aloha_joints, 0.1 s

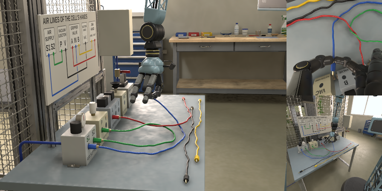R joints 15 63 3 108 25 10 -90, 632 -99 107, 3 11 -99, 62 78 11, 0, tips 0 -14 158, 30 118 163, 0 9 160, -30 113 166. Torso joints 864. Base. Camera 873 1393 493, -13 -96 -24, -99 14 -2
[0.268, 1.104, 0.049, 1.882, 0.440, 0.174, -1.579, 0.00, 0.000, -0.014, 0.158, 0.030, 0.118, 0.163, 0.000, 0.009, 0.160, -0.030, 0.113, 0.166, 0.864, 0.000, 0.000, 0.000]

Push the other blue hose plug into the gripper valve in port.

[0.231, 1.151, 0.064, 1.768, 0.301, 0.275, -1.683, 0.00, 0.000, -0.005, 0.153, 0.030, 0.117, 0.164, 0.000, -0.006, 0.151, -0.030, 0.110, 0.168, 0.864, 0.000, 0.000, 0.000]
